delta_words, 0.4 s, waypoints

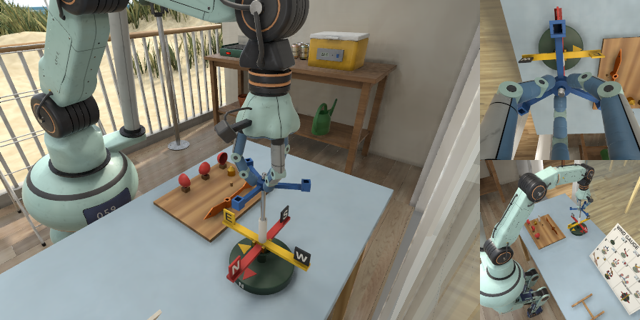R 36 257 372, -2 100 -2, -30 2 95, 19, tips 0 -15 146, 16 9 147, -17 10 146. Base. Camera 1240, -1 51 86, 100 2 0

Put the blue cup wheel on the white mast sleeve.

R down 48 away 1 close 15t501510495i486491492m510495496 B500500500
